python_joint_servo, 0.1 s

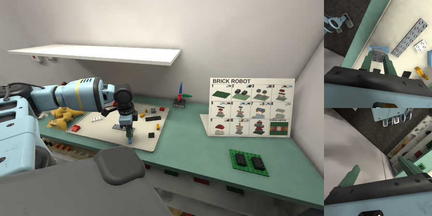R joints 36 126 35 121 -35 102 -134, 270 -311 386, 0 0 -100, 0 100 0, 110. L joints 115 100 -94 123 87 -86 -11, 323 496 59, -2 1 -100, 56 83 0, 31. Torso joints 405. Base. Head 50 34. Camera 170 68 489, 53 64 -56, 77 -64 0
right.servo_j([0.628, 2.191, 0.612, 2.118, -0.615, 1.781, -2.331])
right.gripper.move(0.110)
left.servo_j([2.003, 1.753, -1.639, 2.148, 1.518, -1.501, -0.197])
left.gripper.move(0.031)
torso.move(0.405)
base.move(0.000, 0.000, 0.000)
head.move(0.881, 0.597)

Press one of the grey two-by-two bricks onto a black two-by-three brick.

right.servo_j([0.629, 2.191, 0.613, 2.118, -0.615, 1.781, -2.331])
left.servo_j([1.982, 1.580, -1.615, 2.150, 1.522, -1.498, -0.070])
left.gripper.move(0.000)
